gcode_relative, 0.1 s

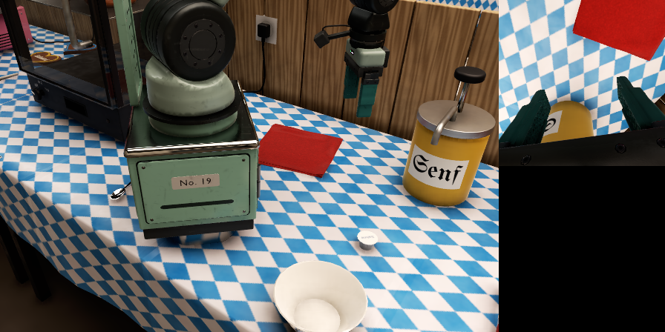R 345 94 189, 0 0 -100, 4 100 0, 82. Camera -2 -694 573, 12 82 -55, 99 -14 0

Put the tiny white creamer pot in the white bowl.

G91 G1 X-4.2 Y-21.7 Z-6.3 A0.0 B-0.1 C-2.7 S75.0
